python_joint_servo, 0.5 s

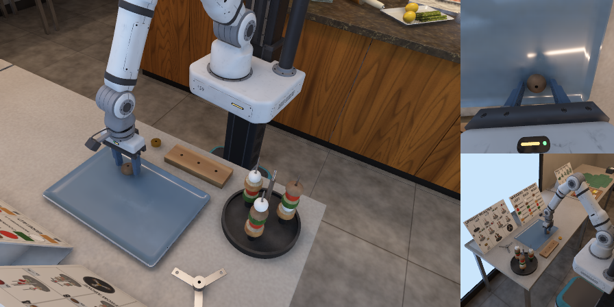R joints 1 42 113 0 25 -7, 548 -4 25, 0 0 -100, 11 -99 0, 54. Torso joints 522. Base. Camera 931 534 708, -63 -35 -70, -57 82 10
arm.servo_j([0.009, 0.729, 1.968, 0.005, 0.444, -0.119])
arm.gripper.move(0.054)
torso.move(0.522)
base.move(0.000, 0.000, 0.000)

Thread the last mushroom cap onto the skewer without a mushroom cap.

arm.servo_j([0.006, 0.736, 1.966, 0.003, 0.436, -0.114])
arm.gripper.move(0.050)
